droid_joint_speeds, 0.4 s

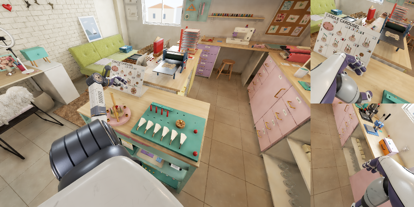R joints 102 40 -82 118 -112 102 -90, 515 -137 422, 0 0 -100, 96 -29 0, 96, tips 15 -12 123, 21 106 124, 4 106 125, -13 107 122, -28 104 102. L joints 3 38 69 83 52 -76 21, 379 750 269, 69 -31 -66, -41 -91 0, 46, tips 15 -17 124, 24 -77 125, 6 -77 125, -10 -40 66, -21 -39 59. Torso joints 821. Head 51 42. Camera 103 65 719, 47 58 -67, 77 -63 0

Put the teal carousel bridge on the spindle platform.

[0.00, 0.00, 0.00, 0.00, 0.00, 0.00, 0.00, 0.00, 0.000, 0.000, 0.000, 0.000, 0.000, 0.000, 0.000, 0.000, 0.000, 0.000, 0.000, 0.000, 0.000, 0.000, 0.000, 0.18, 0.05, -0.86, -0.13, -0.27, 0.15, -0.18, 0.52, 0.000, 0.000, 0.000, 0.000, 0.000, 0.000, 0.000, 0.000, 0.000, 0.000, 0.000, 0.000, 0.000, 0.000, 0.000, 0.000, 0.00, 0.00]
